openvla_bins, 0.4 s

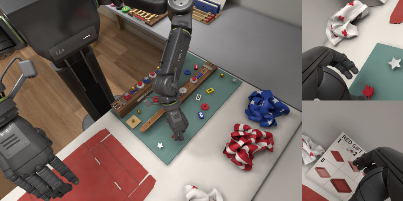R -168 112 333, 9 55 83, 67 59 -46, 81, tips 13 -10 103, 18 89 104, 3 89 105, -11 90 102, -24 88 86. L 90 123 704, 9 55 83, -38 -75 54, 37, tips 13 -14 105, 20 -64 106, 5 -64 105, -8 -34 55, -18 -32 50. Base. Camera 723, -9 -55 -83

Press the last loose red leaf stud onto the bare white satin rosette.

128 128 128 128 128 128 255 128 128 128 128 128 128 128 128 128 128 128 128 128 128 128 131 141 147 128 129 129 107 128 129 128 128 128 128 128 129 128 128 128 128 128 128 128 128 128 128
